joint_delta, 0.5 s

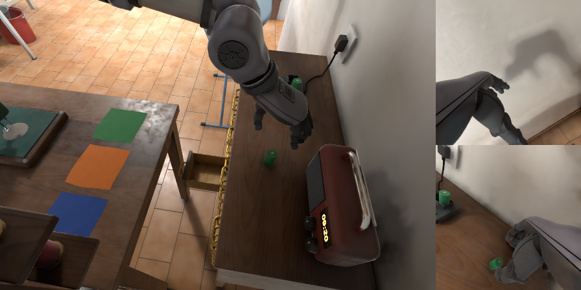R joints -10 34 89 36 -42 -2, 419 -485 1030, 0 1 -100, 100 0 0, 60, tips 15 10 124, 24 85 126, 5 86 125, -14 86 122, -35 82 111. L joints 2 27 112 23 -75 10, 487 386 1192, 0 0 -100, -100 0 0, 96, tips 15 12 123, 26 -105 124, 5 -106 125, -16 -106 122, -40 -102 103. Torso joints 774. Base. Camera 333 -812 1406, -7 57 -82, 99 15 2

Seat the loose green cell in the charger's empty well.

R540481422523526437499t500499500i500499500m500499500r500499500l500503499 L500501500502500500500 B500500500
